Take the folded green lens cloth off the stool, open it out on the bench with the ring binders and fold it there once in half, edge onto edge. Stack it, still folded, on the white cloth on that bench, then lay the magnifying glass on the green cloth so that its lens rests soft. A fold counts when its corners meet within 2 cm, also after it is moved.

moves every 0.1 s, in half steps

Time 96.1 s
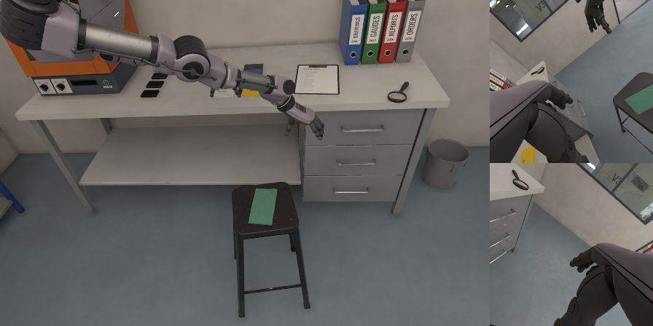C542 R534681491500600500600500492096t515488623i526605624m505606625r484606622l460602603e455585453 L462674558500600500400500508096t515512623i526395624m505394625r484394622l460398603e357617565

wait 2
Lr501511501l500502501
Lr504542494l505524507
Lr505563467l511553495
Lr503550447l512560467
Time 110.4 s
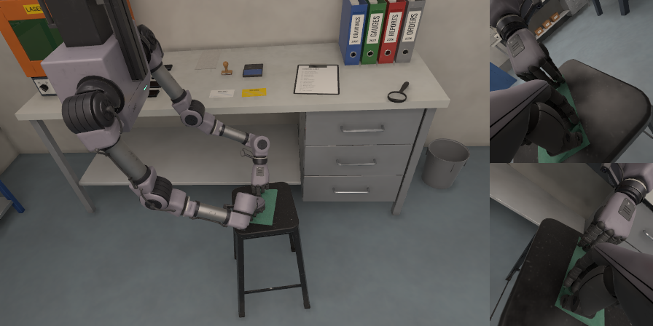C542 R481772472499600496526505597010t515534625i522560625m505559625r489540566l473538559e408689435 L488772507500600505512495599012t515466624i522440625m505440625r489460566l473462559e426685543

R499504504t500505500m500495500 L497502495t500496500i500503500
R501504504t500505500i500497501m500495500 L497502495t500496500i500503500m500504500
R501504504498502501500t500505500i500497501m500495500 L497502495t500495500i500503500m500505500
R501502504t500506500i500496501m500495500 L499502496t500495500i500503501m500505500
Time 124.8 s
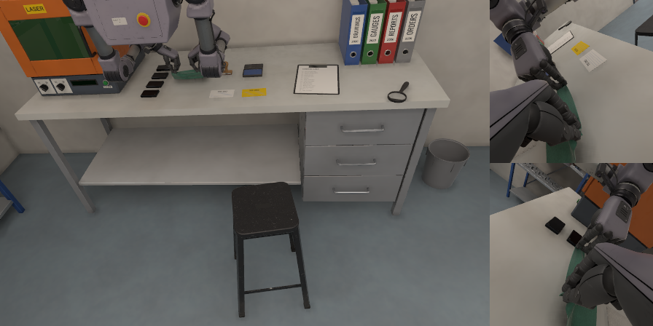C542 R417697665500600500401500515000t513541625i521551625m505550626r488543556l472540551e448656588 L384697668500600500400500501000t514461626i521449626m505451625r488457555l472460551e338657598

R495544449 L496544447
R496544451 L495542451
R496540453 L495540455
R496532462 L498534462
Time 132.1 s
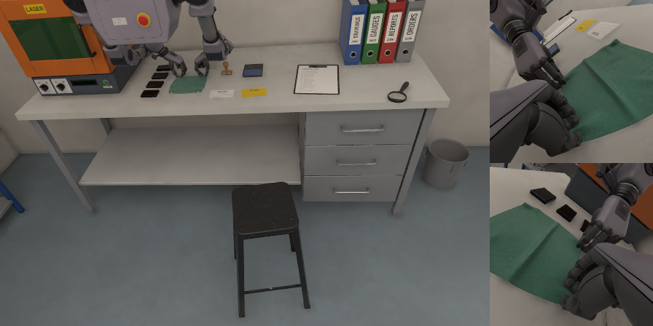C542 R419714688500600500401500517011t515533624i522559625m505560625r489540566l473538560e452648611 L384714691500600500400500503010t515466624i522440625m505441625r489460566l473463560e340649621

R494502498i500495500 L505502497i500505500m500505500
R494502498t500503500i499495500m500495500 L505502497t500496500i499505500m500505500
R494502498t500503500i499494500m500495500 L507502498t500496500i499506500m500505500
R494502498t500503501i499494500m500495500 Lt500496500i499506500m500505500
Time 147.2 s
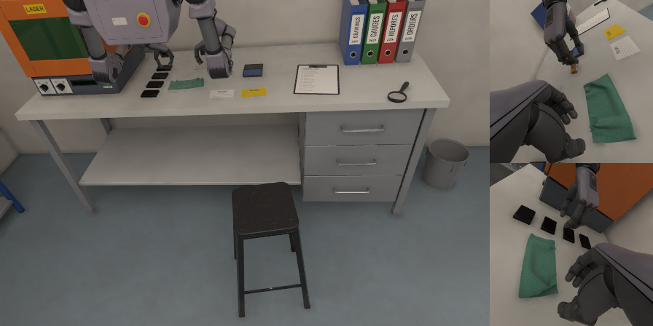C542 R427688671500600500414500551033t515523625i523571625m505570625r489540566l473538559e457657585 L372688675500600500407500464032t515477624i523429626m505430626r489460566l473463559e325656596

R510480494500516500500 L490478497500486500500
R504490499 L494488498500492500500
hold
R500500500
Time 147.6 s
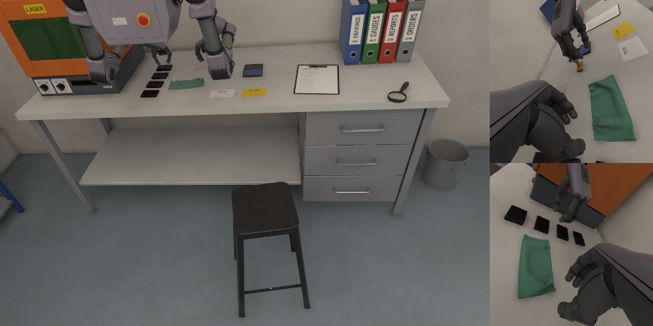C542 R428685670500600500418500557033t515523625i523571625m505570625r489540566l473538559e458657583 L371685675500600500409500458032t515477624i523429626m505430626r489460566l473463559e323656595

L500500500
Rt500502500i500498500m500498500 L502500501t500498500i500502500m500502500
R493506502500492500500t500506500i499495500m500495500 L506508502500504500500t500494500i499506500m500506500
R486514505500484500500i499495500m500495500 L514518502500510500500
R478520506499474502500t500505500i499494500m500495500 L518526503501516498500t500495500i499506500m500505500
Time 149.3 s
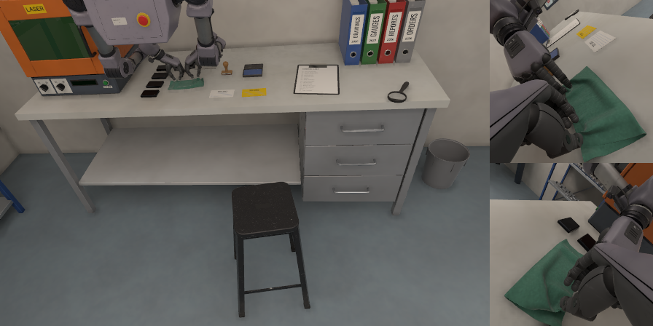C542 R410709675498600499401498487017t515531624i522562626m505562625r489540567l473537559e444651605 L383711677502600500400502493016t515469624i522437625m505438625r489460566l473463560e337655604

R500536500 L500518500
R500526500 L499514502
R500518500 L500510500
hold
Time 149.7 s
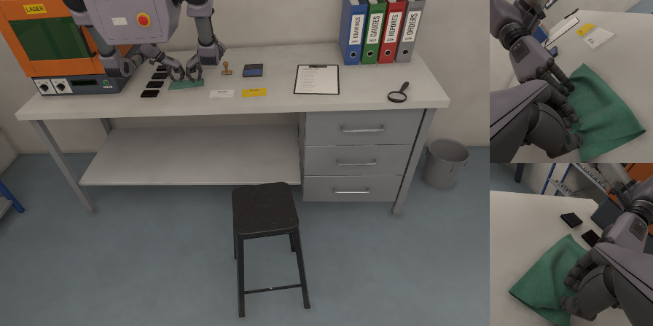C542 R410714675498600499401498487016t515531624i522562626m505562625r489540567l473537559e445650606 L383714677502600500400502493016t515469624i522437625m505438625r489460566l473463560e337655604

L500502500
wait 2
R502504499t500496500i500503500m500503500 L496502499t499504500i500496500m500496500
R504504499t500492500i501507500m500507500 L494502498t499509500i501493500m500492500
R506502500500498500500t500486500i501510500m500510500 L492502498t499514500i501490500m500490500
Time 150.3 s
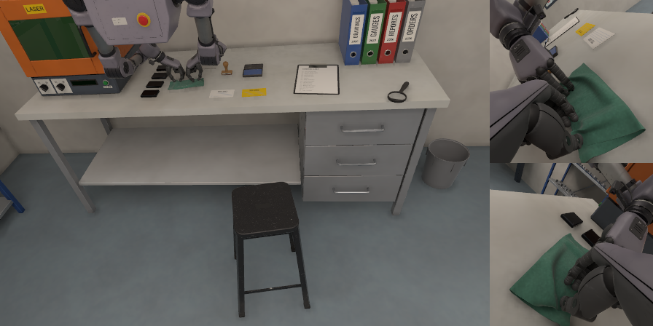C542 R410714675498600500401498487020t515530624i522565626m505565625r489540567l473537559e445650606 L383714678502600500400502493022t515471624i522434625m505434625r489460566l473463560e337655604

R508502500t500482500i501510500m500511500 L492502498t500518500i501489500m500489500
R508502500500500500500t501483500 L492502498t500516500
R509502498t501486500 L492502498t500513500
R509502498 L494502498t500503500
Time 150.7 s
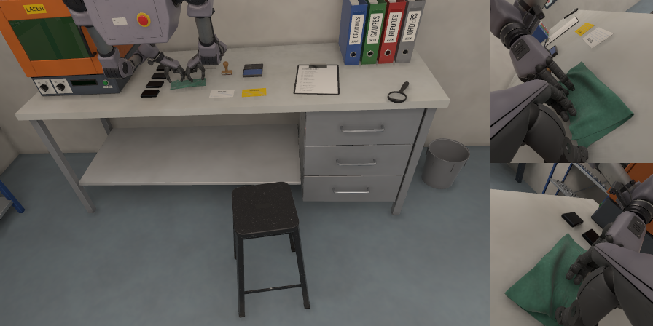C542 R411714675498600500401498486047t516514624i523575626m505576625r489540567l473537559e446650606 L381714677502600500400502493051t515489624i523423625m505423625r489460566l473463560e336655604

R508502500t500495500 L494500500t500496500
R510502501t500499501i500499500 L494500500t500493500
R508502500t500507501i500497500m500498500r500500499l500500499 L494500500
Rt500514499i500494499m500495499r500500497l500500498 L496500499
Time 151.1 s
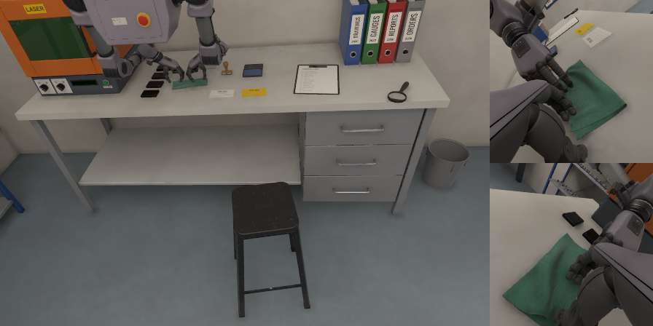C542 R413714675498600500401498486047t516513624i523574626m505576625r489540566l473537559e447650606 L380714677502600500400502493047t515485624i523422625m505423625r489460566l473463560e335655604

Rt500518498i499493499m500493499l500500497
Rt500512498r500500497
Rt500504500i500497500r500500497l500500498
Rt500499501i500498500m500498500r500500497l500500498
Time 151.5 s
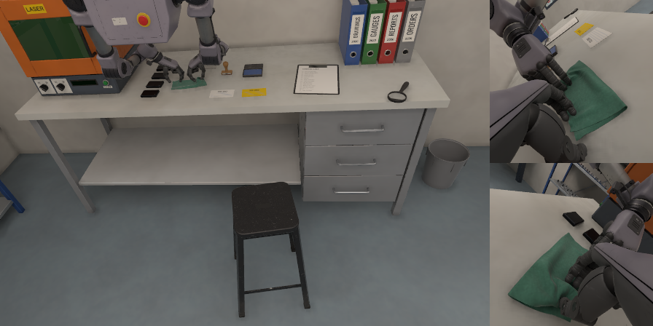C542 R413714675498600500401498486025t515529622i522567625m505569624r489540562l473537556e447650606 L380714677502600500400502493046t515484624i523423625m505423625r489460566l473463560e335655604

Rt500497501i500499500r500500497l500500498
Rm500499501r500501498l500501499 Li500501500m500502500
R502500501498500506500r500501500 L506498500499500510500t500496500i500504500m500504500
R504500501498500514500t500497501r500501502l500501501 L508496500499500520500
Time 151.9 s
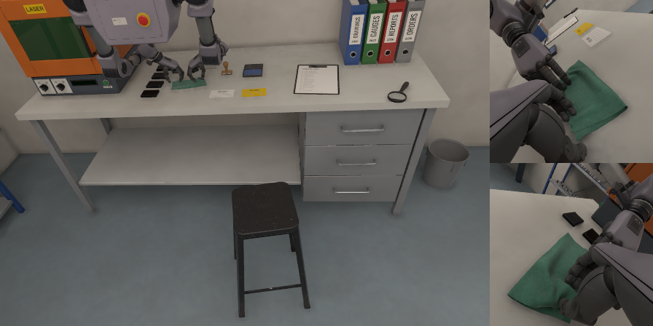C542 R413714675497600499401497486026t515527623i522566625m505568625r489541560l473538554e447650606 L380714677499600500400499493044t515483624i523424625m505425625r489460566l473463560e335655604

R506500502498500514500r500500503l500500502 L510498501500500516500t500499500i500500501m500501500
R504500499499500512500l500500502 L504500501t501494499i500502500m500503499r500500499l500500499
Rr500499502l500500502 L496500499t500500501i500501500m500501500r500499500
Rt499497501i500504501m500503501r500499504l500499503 L494502498t500499500i500502500m500501500r500499500
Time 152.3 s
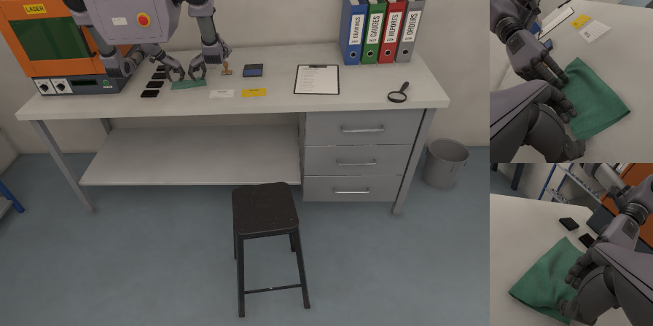C542 R413713675489599499402489486026t516526624i522566625m505568625r489541563l473538557e450650607 L380714677492600500401492493036t515478624i523427625m505428625r489460566l473463559e338655604

Rt499492501i501508501m500506500 L490502497t500494499i500505499m500504499r500500498l500500499
Rt499489501i501509501m500507500 L486502496t500499500i500500501m500499500r500501500l500500501
Rt499488501l500500501 L484502498t500501500i500499500l500500501
Rt500489500i500502500 L484500498i500498501
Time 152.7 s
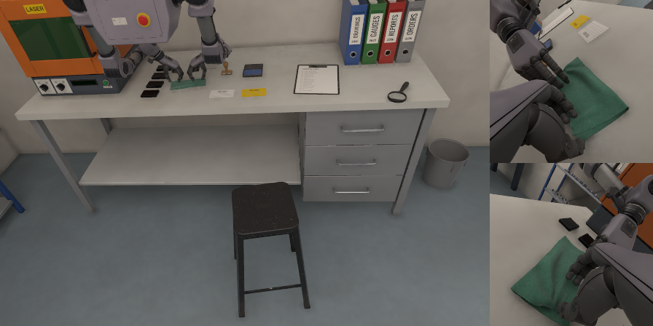C542 R413713675489599499402488486038t515522624i523575626m505575625r489540566l473537559e450650607 L378713677493600500401493493035t515477624i523426626m505428625r489460565l473463560e336655604

Rt500489500m500501500 L486502496
Rt500489500 L490502497
Rt500490501 Li500504499
Rt500490501
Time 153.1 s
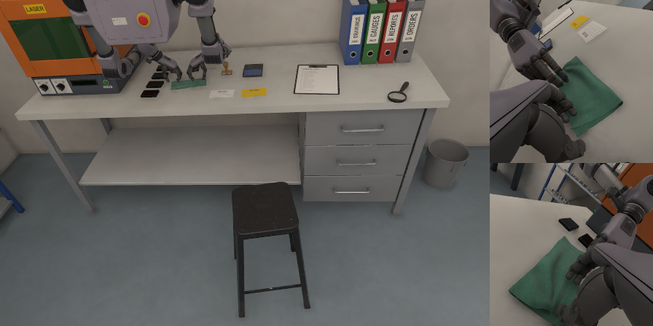C542 R413713675488599499402488486042t515519624i523575626m505576625r489540566l473537560e450650608 L376713677493600500401493493038t515479624i523424626m505427625r489460566l473463560e335655603

L498504499i500505498
Li500504499
hold
Li500503500
hold
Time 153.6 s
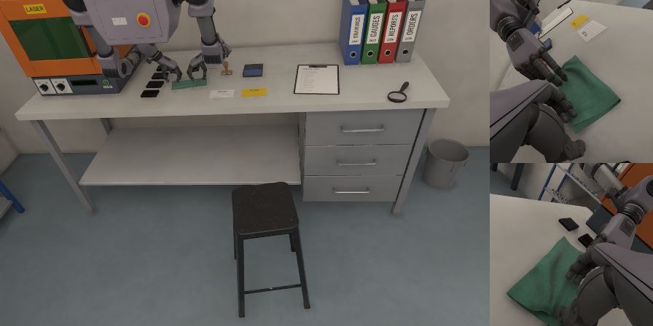C542 R413713675489599499402489486044t515517624i523575626m505576625r489540566l473537560e450650607 L376714677492600500401492493037t515479624i523427625m505427625r489460566l473463560e335655603

R502500499t500499501i500498500m500498500 L501496498t500501500
R501484496t500501500m500499499 L501486498i500502500
R503466497499502502500t501509499i500495499m500496499r500500498l500500499 L500476500i500500501
R504450499500508500500t500503500i500499500m500499501r500501500l500501500 L499468502i500498500
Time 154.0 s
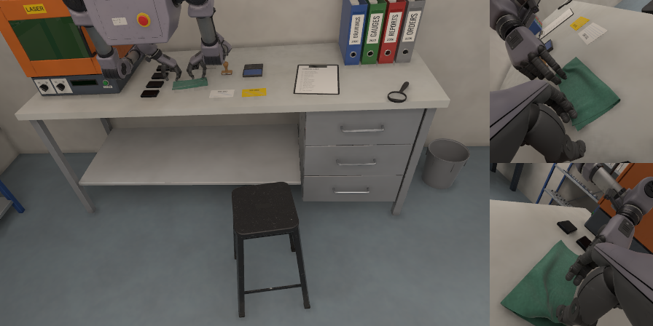C542 R413708675488599499401488487038t515520624i523572625m505573625r489540565l473537559e450650606 L376710677492600500401492493037t515480624i523428625m505427625r489460566l473463560e334656603

R511448499499514498500t500502500i500498500m500500501l500501500 L499464502498496499500i500498500
R516456496499522498500i500502500r500500501l500500501 L498462499499494498500
R520464495499528498500i500501500 L496460499501492498500
R524468494497534495500 L494460498501488498500
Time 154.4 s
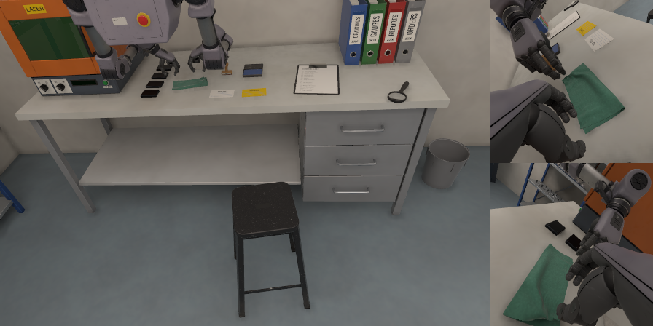C542 R417699674491600500401491505038t515520624i523573625m505574626r489540566l473538560e451653600 L376702677493600500401493488038t515480624i523427625m505427625r489460566l473463560e333656602

R526468495498536493500 L492460500501482496500
R526468495498536493500 L492460500501478496500
R527468493499536496500 L490460499501478496500
R528470495499536496500 L492462500501478496500
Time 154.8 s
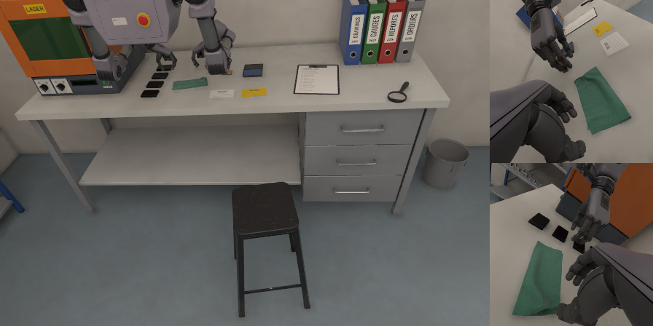C542 R423692673495600501405495531039t515520624i523573625m505574626r489540566l473538560e454655592 L374693677496600500404496473038t515480624i523427625m505427625r489460566l473463560e329656599

R526468495500536494500 L492464500502478494500
R524472494498534493500 L492470500501482496500
R522474496497530495500 L492472500501484496500
R517480498499522498500 L496478501501486496500
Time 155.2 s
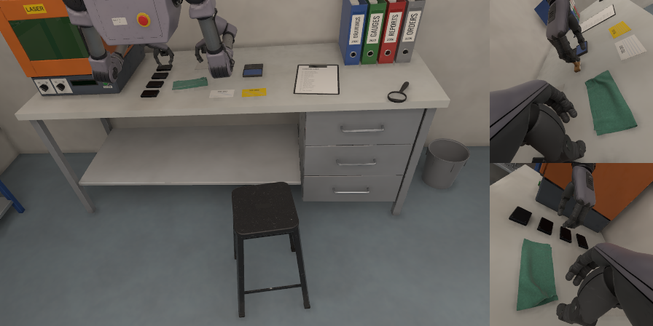C542 R428686672499600500415499552039t515520624i523573625m505574626r489540566l473538560e458656586 L372687677499600500408500460038t515480624i523427625m505427625r489460566l473463560e326656597

R513486497501516498500 L496484501501490498500
R505494497501508498500 L498492499
hold
L500500500
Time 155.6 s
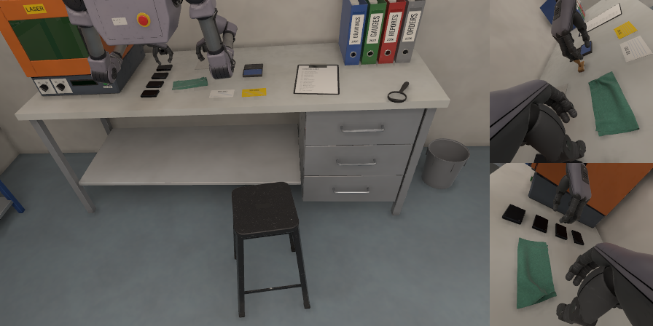C542 R429685672500600500418500557039t515520624i523573625m505574626r489540566l473538560e459656585 L372685677500600500409500458038t515480624i523427625m505427625r489460566l473463560e325656596

hold
B500498500
B501490497
R502500501 B502477493
B503463488
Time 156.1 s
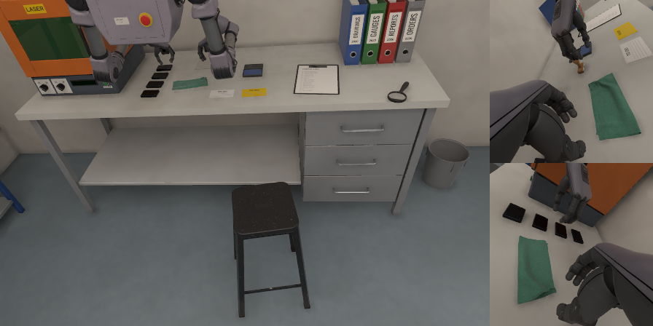C542 R433685671500600500418500558039t515520624i523573625m505574626r489540566l473538560e463656584 L376685677500600500409500458038t515480624i523427625m505427625r489460566l473463560e329656597

B504452485
B504443482
B504438481
B504436480
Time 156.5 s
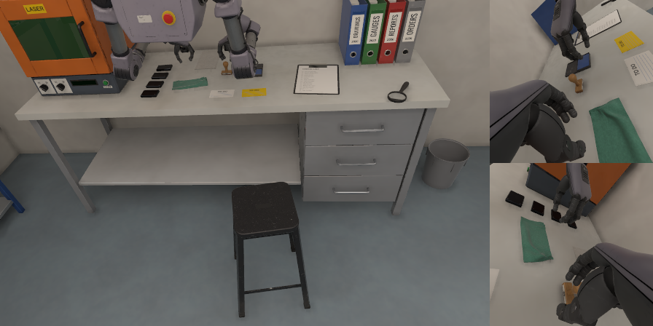C542 R462685668500600500421500562039t515520624i523573625m505574626r489540566l473538560e487656580 L405685677500600500407500463038t515480624i523427625m505427625r489460566l473463560e353656599

B505438481
B504443482
B503452485
B503461487
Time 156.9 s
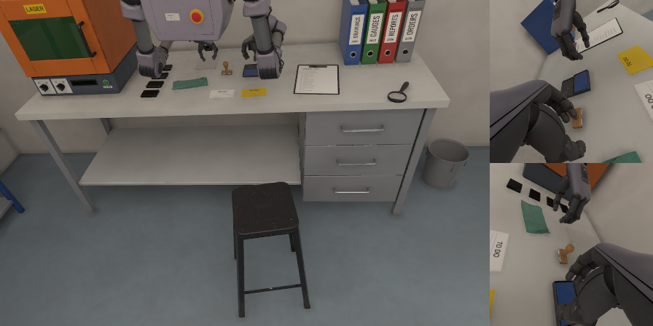C542 R492685664500600500425500566039t515520624i523573625m505574626r489540566l473538560e512656574 L436685675500600500405500468038t515480624i523427625m505427625r489460566l473463560e380656600

B502474492
B501488496
hold
hold
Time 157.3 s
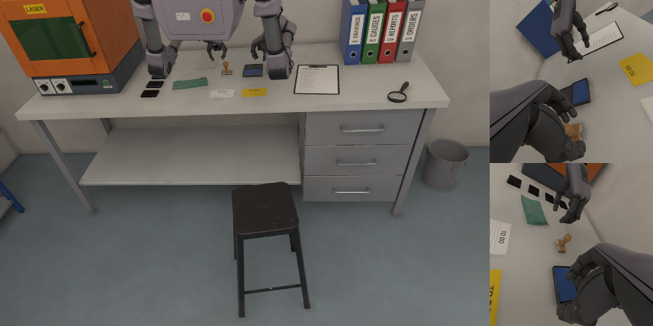C542 R501685662500600500426500567039t515520624i523573625m505574626r489540566l473538560e519656571 L444685674500600500405500470038t515480624i523427625m505427625r489460566l473463560e387656600

hold
hold
hold
hold
